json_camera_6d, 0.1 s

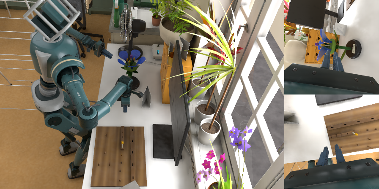R -98 81 1550, -6 70 71, 6 72 -70, 22. L -222 -269 1883, 83 54 -13, -26 59 77, 11. Base. Camera 2111, 6 -70 -71
{"right": {"position": [-0.098, 0.081, 1.550], "rotation": [0.997, 0.000, 0.083, 0.058, 0.716, -0.695], "gripper": 0.022}, "left": {"position": [-0.222, -0.269, 1.883], "rotation": [-0.492, 0.601, -0.630, -0.264, 0.587, 0.766], "gripper": 0.011}, "base": [0.000, 0.000, 0.000]}

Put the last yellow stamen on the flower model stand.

{"right": {"position": [-0.099, 0.123, 1.527], "rotation": [0.998, 0.034, 0.049, 0.010, 0.716, -0.698], "gripper": 0.022}, "left": {"position": [-0.222, -0.269, 1.883], "rotation": [-0.491, 0.601, -0.630, -0.264, 0.586, 0.766], "gripper": 0.011}, "base": [0.000, 0.000, 0.000]}
